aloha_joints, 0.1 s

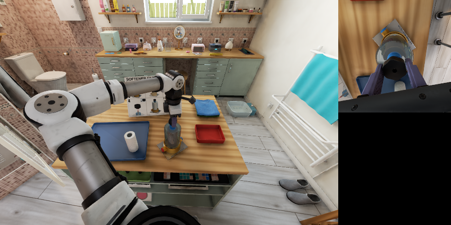R joints -47 112 90 107 69 83 -154, 706 -73 216, 0 0 -100, -100 -8 0, 43. Torso joints 616. Base. Head -6 40. Camera 255 -9 657, 76 -8 -64, -10 -100 0
[-0.817, 1.949, 1.576, 1.875, 1.207, 1.454, -2.683, 0.39, 0.616, 0.000, 0.000, 0.000, -0.100, 0.698]

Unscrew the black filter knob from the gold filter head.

[-0.817, 1.951, 1.576, 1.875, 1.206, 1.454, -2.691, 0.30, 0.616, 0.000, 0.000, 0.000, -0.102, 0.699]
